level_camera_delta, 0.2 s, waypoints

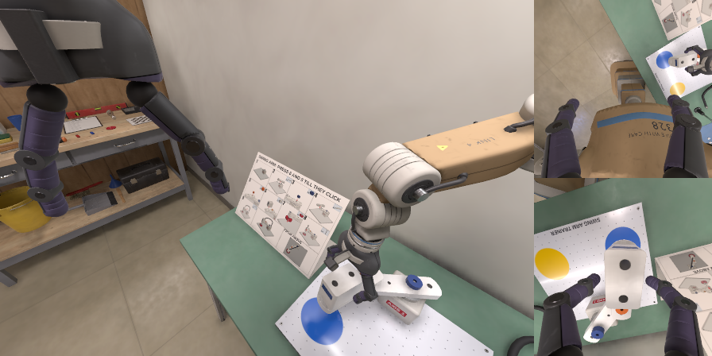R 181 471 245, -3 100 -1, -43 -1 90, 67, tips 0 -42 146, 0 42 147. L -121 124 151, 0 100 0, 98 0 22, 126, tips 0 75 146, 0 -74 147. Base. Camera 670, 0 58 81, 100 0 0

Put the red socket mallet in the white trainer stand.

R500500500500500500506t500497500i500503500 L500500500 B500500500
